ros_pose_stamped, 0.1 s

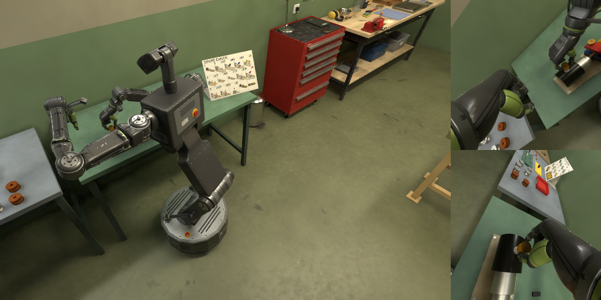R 419 142 1000, 0 1 -100, 58 81 0, 12, tips 15 28 124, 15 65 125, 7 45 63, -10 43 56, -22 42 51. L 398 321 1156, 0 0 -100, -87 50 0, 13, tips 15 -27 124, 15 -67 125, 6 -43 74, -10 -40 66, -21 -39 59. Base. Camera -753 789 1980, 36 -60 -71, -86 -52 0
right_pose: {position: {x: 0.4190, y: 0.1418, z: 1.0005}, orientation: {x: -0.304, y: -0.953, z: -0.002, w: 0.001}}
right_gripper: {position: 0.0120}
right_thumb: {thumb_x: 0.0150, thumb_y: 0.0281, thumb_z: 0.1241}
right_index: {index_x: 0.0150, index_y: 0.0650, index_z: 0.1251}
right_middle: {middle_x: 0.0070, middle_y: 0.0452, middle_z: 0.0633}
right_ring: {ring_x: -0.0101, ring_y: 0.0434, ring_z: 0.0556}
right_little: {little_x: -0.0219, little_y: 0.0416, little_z: 0.0506}
left_pose: {position: {x: 0.3977, y: 0.3210, z: 1.1559}, orientation: {x: -0.502, y: 0.865, z: -0.002, w: 0.000}}
left_gripper: {position: 0.0135}
left_thumb: {thumb_x: 0.0151, thumb_y: -0.0267, thumb_z: 0.1242}
left_index: {index_x: 0.0149, index_y: -0.0670, index_z: 0.1253}
left_middle: {middle_x: 0.0063, middle_y: -0.0434, middle_z: 0.0738}
left_ring: {ring_x: -0.0098, ring_y: -0.0405, ring_z: 0.0659}
left_little: {little_x: -0.0214, little_y: -0.0389, little_z: 0.0595}
base: {forward: 0.0000, left: 0.0000, turn_left: 0.000}

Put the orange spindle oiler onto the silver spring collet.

right_pose: {position: {x: 0.4191, y: 0.1409, z: 0.9952}, orientation: {x: -0.304, y: -0.953, z: -0.002, w: 0.001}}
right_gripper: {position: 0.0000}
right_thumb: {thumb_x: 0.0164, thumb_y: 0.0447, thumb_z: 0.1194}
right_index: {index_x: 0.0174, index_y: 0.0487, index_z: 0.1202}
right_middle: {middle_x: 0.0069, middle_y: 0.0452, middle_z: 0.0632}
right_ring: {ring_x: -0.0102, ring_y: 0.0437, ring_z: 0.0554}
right_little: {little_x: -0.0215, little_y: 0.0416, little_z: 0.0506}
left_pose: {position: {x: 0.3976, y: 0.3212, z: 1.1559}, orientation: {x: -0.502, y: 0.865, z: -0.002, w: 0.000}}
left_gripper: {position: 0.0130}
left_thumb: {thumb_x: 0.0150, thumb_y: -0.0268, thumb_z: 0.1242}
left_index: {index_x: 0.0147, index_y: -0.0674, index_z: 0.1257}
left_middle: {middle_x: 0.0059, middle_y: -0.0430, middle_z: 0.0737}
left_ring: {ring_x: -0.0099, ring_y: -0.0405, ring_z: 0.0654}
left_little: {little_x: -0.0207, little_y: -0.0388, little_z: 0.0589}
base: {forward: -0.0001, left: 0.0000, turn_left: 0.000}
